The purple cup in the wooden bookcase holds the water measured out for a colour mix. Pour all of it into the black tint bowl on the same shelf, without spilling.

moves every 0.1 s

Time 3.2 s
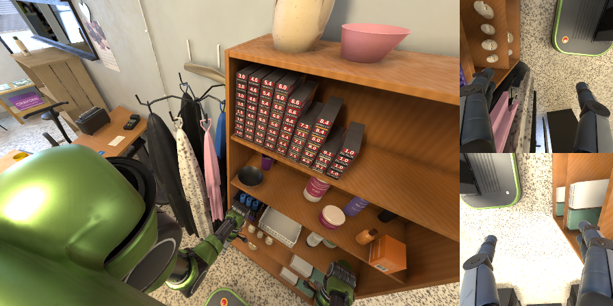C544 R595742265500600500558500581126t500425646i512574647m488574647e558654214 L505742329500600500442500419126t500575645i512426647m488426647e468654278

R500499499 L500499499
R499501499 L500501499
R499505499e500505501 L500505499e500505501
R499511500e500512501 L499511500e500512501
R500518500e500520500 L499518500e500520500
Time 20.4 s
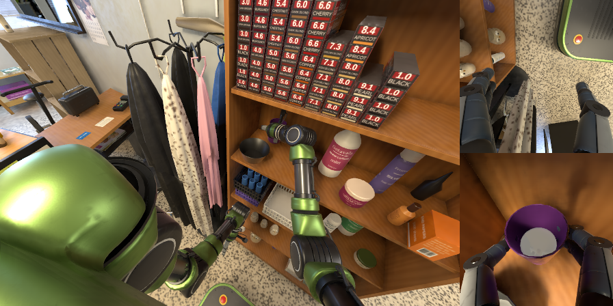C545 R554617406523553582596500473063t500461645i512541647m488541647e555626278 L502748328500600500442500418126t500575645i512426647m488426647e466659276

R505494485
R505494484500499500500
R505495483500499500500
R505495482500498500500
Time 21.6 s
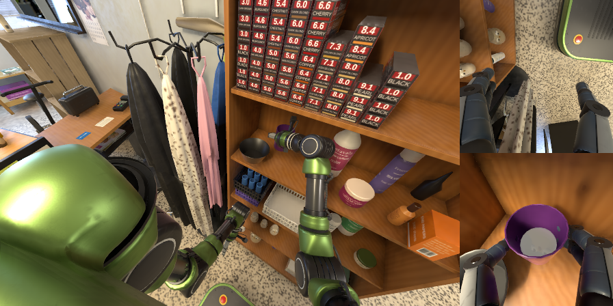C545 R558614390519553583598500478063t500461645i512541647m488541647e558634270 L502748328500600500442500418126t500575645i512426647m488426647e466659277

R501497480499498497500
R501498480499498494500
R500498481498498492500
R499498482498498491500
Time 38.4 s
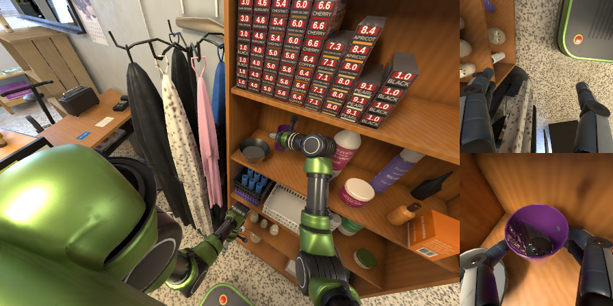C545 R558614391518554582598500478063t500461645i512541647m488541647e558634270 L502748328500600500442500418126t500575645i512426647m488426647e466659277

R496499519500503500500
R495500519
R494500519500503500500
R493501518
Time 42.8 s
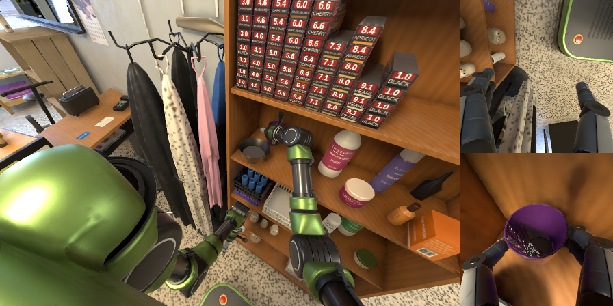C545 R553622408523555580596500472069t500458645i512544647m488544647e554625279 L502748328500600500442500418126t500575645i512426647m488426647e466659277

Rt500488500i500510500m500510500
Rt500483500i500514500m500514500
Ri500511500m500511500
Rt500493500
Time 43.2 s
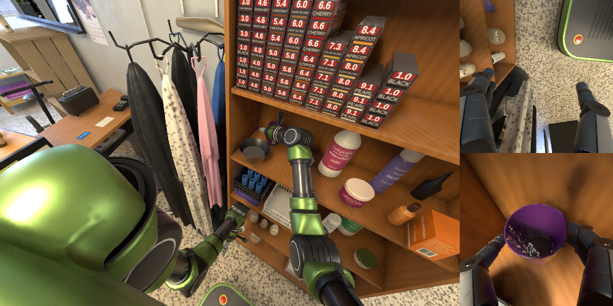C545 R553622408523555580596500472098t500442645i512557647m488557647e554625279 L502748328500600500442500418126t500575645i512426647m488426647e466659277

hold
hold
hold
hold
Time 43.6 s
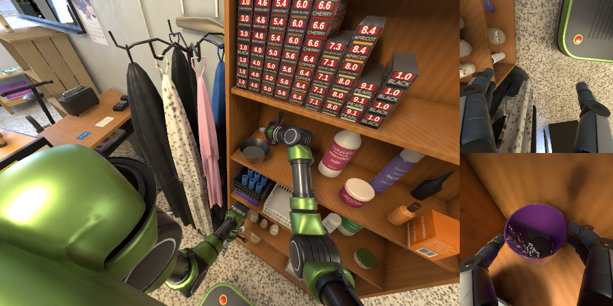C545 R553622408523555580596500472100t500441645i512558647m488558647e554625279 L502748328500600500442500418126t500575645i512426647m488426647e466659277

R500498497
R499497495
R498496492
R498495488
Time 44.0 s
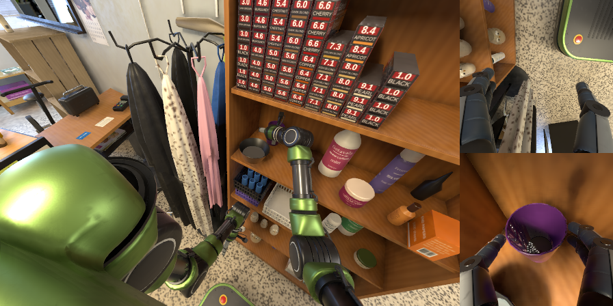C545 R553621406523555580596500472100t500441645i512558647m488558647e554626278 L502748328500600500442500418126t500575645i512426647m488426647e466659277

R497493484501500500500
R496492479
R494492475501500500500
R493491470502501500500
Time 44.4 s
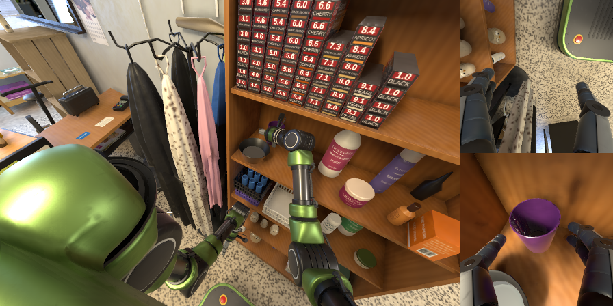C545 R551619400523554581596500472100t500441645i512558647m488558647e553629275 L502748328500600500442500418126t500575645i512426647m488426647e466659277

R492490466
R492489463502500499500
R493489460502500499500
R494489458502499499500
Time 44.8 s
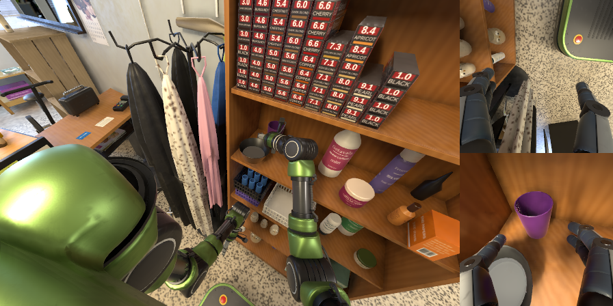C545 R549616389524552582596500472100t500441645i512558647m488558647e552636269 L502748328500600500442500418126t500575645i512426647m488426647e466659277

R495489457502499499500
R495489457502498499500
R495489457502498499500
R496490458502497500500
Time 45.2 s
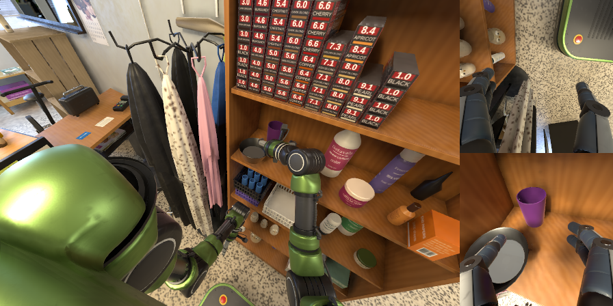C545 R547612376522550584597500474100t500441645i512558647m488558647e552642261 L502748328500600500442500418126t500575645i512426647m488426647e466659277

R496491459502497500500
R497492459503496500500
R498493459503496499500
R498494459502496499500
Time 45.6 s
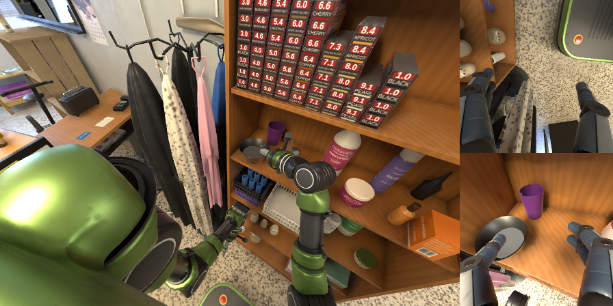C545 R546610363519548586598500478100t500441645i512558647m488558647e552647254 L502748328500600500442500418126t500575645i512426647m488426647e466659277

R498494459501496500500
R498495460501496500500
R498496461500496500500
R498497462500496500500
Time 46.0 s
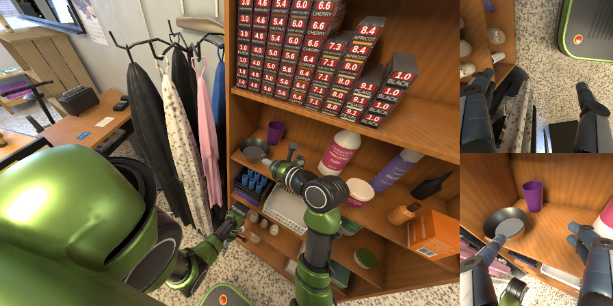C545 R545608351515547587599500483100t500441645i512558647m488558647e552650247 L502748328500600500442500418126t500575645i512426647m488426647e466659277

R498497464
R498498466500497500500
R498499469
R499499472500498500500
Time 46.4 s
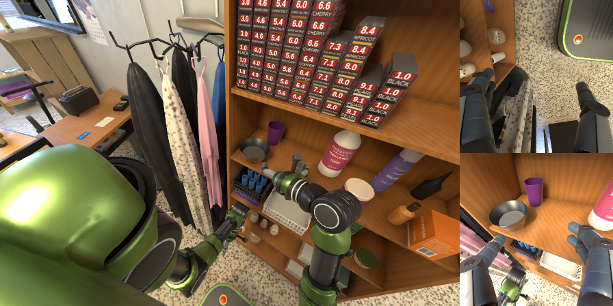C545 R544608340512547588599500486100t500441645i512558647m488558647e553653241 L502748328500600500442500418126t500575645i512426647m488426647e466659277

R499500475
R499499479
R499499482
R499499486
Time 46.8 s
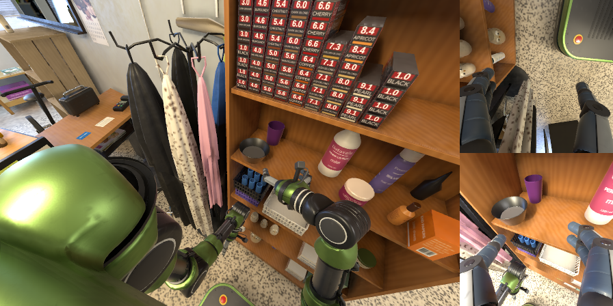C545 R544608334512547588599500487100t500441645i512558647m488558647e553655237 L502748328500600500442500418126t500575645i512426647m488426647e466659277

R499499489
hold
R500499495
R500499497
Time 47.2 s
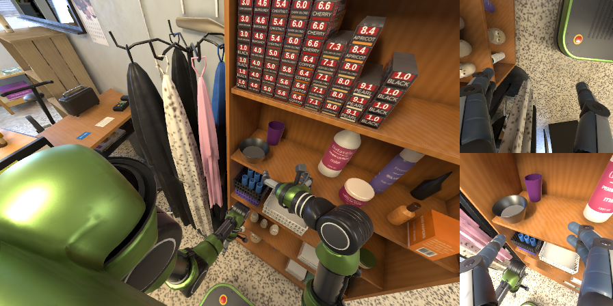C545 R544608332512547588599500487100t500441645i512558647m488558647e553655235 L502748328500600500442500418126t500575645i512426647m488426647e467659277

hold
hold
hold
hold
